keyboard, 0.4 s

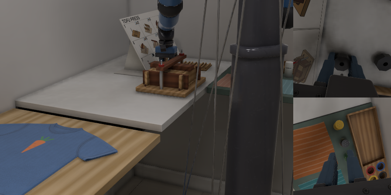R 477 267 1816, -3 96 29, 53 -23 81, 22. L 87 492 1868, 0 100 0, 92 0 -38, 31. Base. Camera 506, 0 32 95, 100 1 0

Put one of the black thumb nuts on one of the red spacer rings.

L> a1 r40 s16 x30
